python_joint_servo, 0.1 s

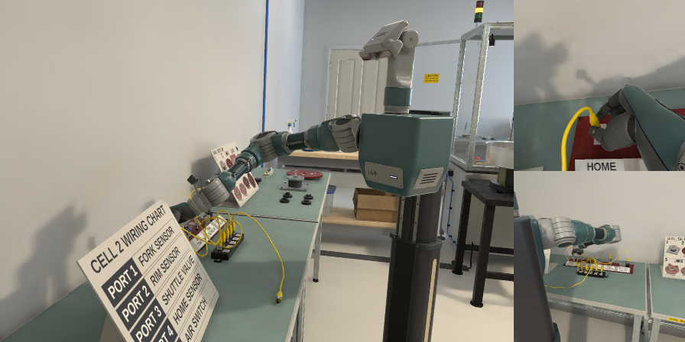R joints 55 70 -80 97 13 -42 144, 625 -368 99, 62 36 -69, 49 -87 -1, 0, tips 17 37 124, 16 59 125, 6 45 63, -10 43 56, -22 41 51. Torso joints 738. Base. Camera 1013 789 535, -53 -83 -18, -85 53 3
arm.servo_j([0.963, 1.216, -1.390, 1.694, 0.233, -0.740, 2.513])
arm.gripper.move(0.000)
arm.move_thumb(0.017, 0.037, 0.124)
arm.move_index(0.016, 0.059, 0.125)
arm.move_middle(0.006, 0.045, 0.063)
arm.move_ring(-0.010, 0.043, 0.056)
arm.move_little(-0.022, 0.041, 0.051)
torso.move(0.738)
base.move(0.000, 0.000, 0.000)

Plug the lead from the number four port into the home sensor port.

arm.servo_j([0.951, 1.205, -1.396, 1.684, 0.228, -0.736, 2.518])
arm.move_thumb(0.020, 0.072, 0.106)
arm.move_index(0.023, 0.024, 0.105)
arm.move_ring(-0.011, 0.043, 0.056)
arm.move_little(-0.021, 0.041, 0.051)
